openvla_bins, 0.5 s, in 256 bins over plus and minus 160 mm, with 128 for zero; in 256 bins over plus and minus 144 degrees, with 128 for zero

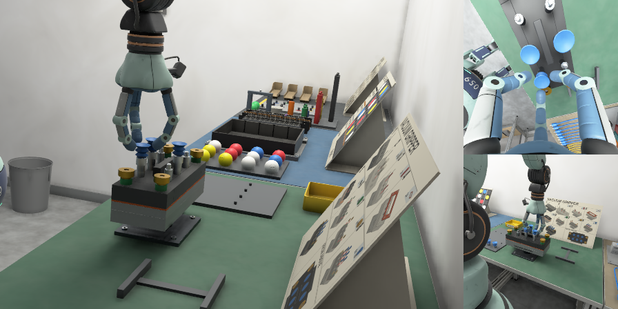R -154 -25 971, -8 96 26, 44 27 -86, 35, tips 0 -26 146, 22 13 147, -22 13 146. Base. Camera 401, 10 -96 -24

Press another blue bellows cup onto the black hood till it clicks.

134 103 202 128 127 128 63 128 128 128 128 128 128 128 128 128 128 128 128
